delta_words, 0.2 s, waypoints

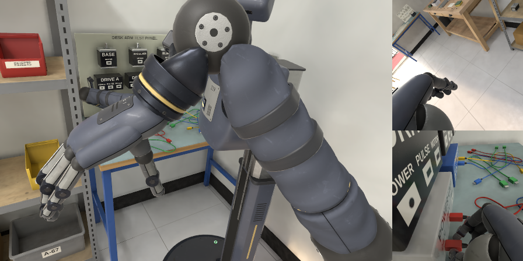R -429 595 1324, -20 77 61, 95 0 30, 3, tips 13 37 123, 15 64 127, 7 45 63, -10 43 56, -22 41 51. L -88 224 248, 0 100 0, 97 0 22, 96, tips 15 12 123, 21 -106 124, 4 -106 125, -13 -107 122, -28 -104 102. Base. Camera 666, 4 46 89, 100 -9 0

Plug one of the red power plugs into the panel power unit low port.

R right 13 up 12 near 12 ccw 1 open 9t501490501i499506499m500498503r500498504l500499504 L near 1 tipaway 0 B500500501
